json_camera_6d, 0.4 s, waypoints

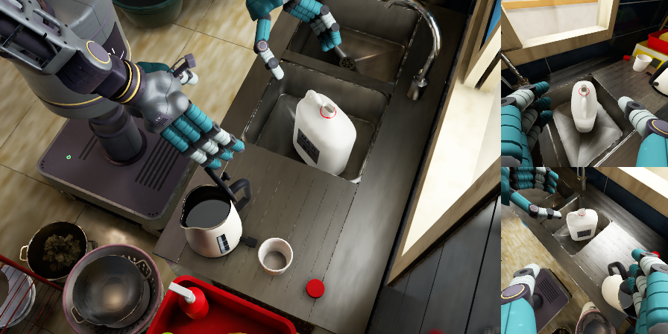R -106 -125 1140, 55 16 82, 39 82 -42, 202, tips 0 -119 232, 37 116 235, 0 116 235, -37 116 235. L 147 -315 1343, 50 85 15, -82 52 -22, 154, tips 0 93 232, 37 -90 235, 0 -90 235, -37 -90 235. Camera 2148, -3 -43 -90
{"right": {"position": [-0.106, -0.125, 1.140], "rotation": [0.740, -0.547, -0.392, 0.387, 0.822, -0.417], "gripper": 0.202, "thumb": [0.000, -0.119, 0.232], "index": [0.037, 0.116, 0.235], "middle": [0.000, 0.116, 0.235], "ring": [-0.037, 0.116, 0.235]}, "left": {"position": [0.147, -0.315, 1.343], "rotation": [0.264, 0.009, -0.965, -0.823, 0.524, -0.220], "gripper": 0.154, "thumb": [0.000, 0.093, 0.232], "index": [0.037, -0.090, 0.235], "middle": [0.000, -0.090, 0.235], "ring": [-0.037, -0.090, 0.235]}}

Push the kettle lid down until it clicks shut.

{"right": {"position": [-0.155, -0.076, 1.151], "rotation": [0.742, -0.544, -0.392, 0.387, 0.825, -0.411], "gripper": 0.202, "thumb": [0.000, -0.119, 0.232], "index": [0.037, 0.116, 0.235], "middle": [0.000, 0.116, 0.235], "ring": [-0.037, 0.116, 0.235]}, "left": {"position": [0.147, -0.315, 1.342], "rotation": [0.263, 0.010, -0.965, -0.823, 0.525, -0.219], "gripper": 0.155, "thumb": [0.000, 0.093, 0.232], "index": [0.037, -0.090, 0.235], "middle": [0.000, -0.090, 0.235], "ring": [-0.037, -0.090, 0.234]}}
